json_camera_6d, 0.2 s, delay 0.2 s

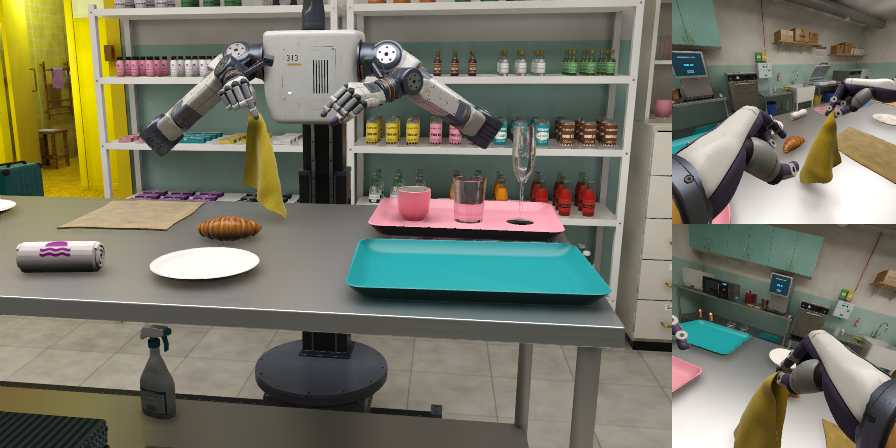R -193 -257 1625, 41 87 -28, -14 -24 -96, 0, tips 14 39 125, 17 51 125, 7 45 63, -10 43 56, -22 41 51. L -14 -258 1646, -73 67 12, 34 20 92, 26, tips 15 -18 124, 15 -76 125, 7 -43 74, -10 -41 66, -22 -39 59. Base. Camera 1288, -1 -97 -24
{"right": {"position": [-0.193, -0.257, 1.625], "rotation": [0.902, -0.432, -0.026, -0.144, -0.244, -0.959], "gripper": 0.000, "thumb": [0.014, 0.039, 0.125], "index": [0.017, 0.051, 0.125], "middle": [0.007, 0.045, 0.063], "ring": [-0.010, 0.043, 0.056], "little": [-0.022, 0.041, 0.051]}, "left": {"position": [-0.014, -0.258, 1.646], "rotation": [-0.592, -0.713, 0.375, 0.337, 0.204, 0.919], "gripper": 0.026, "thumb": [0.015, -0.018, 0.124], "index": [0.015, -0.076, 0.125], "middle": [0.007, -0.043, 0.074], "ring": [-0.010, -0.041, 0.066], "little": [-0.022, -0.039, 0.059]}, "base": [0.000, 0.000, 0.000]}

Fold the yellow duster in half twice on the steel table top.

{"right": {"position": [-0.192, -0.257, 1.625], "rotation": [0.902, -0.431, -0.025, -0.144, -0.244, -0.959], "gripper": 0.001, "thumb": [0.020, 0.078, 0.104], "index": [0.024, 0.015, 0.103], "middle": [0.007, 0.045, 0.063], "ring": [-0.010, 0.044, 0.055], "little": [-0.021, 0.041, 0.052]}, "left": {"position": [-0.014, -0.258, 1.646], "rotation": [-0.592, -0.713, 0.375, 0.337, 0.204, 0.919], "gripper": 0.027, "thumb": [0.015, -0.018, 0.125], "index": [0.015, -0.075, 0.125], "middle": [0.007, -0.043, 0.075], "ring": [-0.010, -0.041, 0.066], "little": [-0.021, -0.039, 0.059]}, "base": [0.000, 0.000, 0.000]}
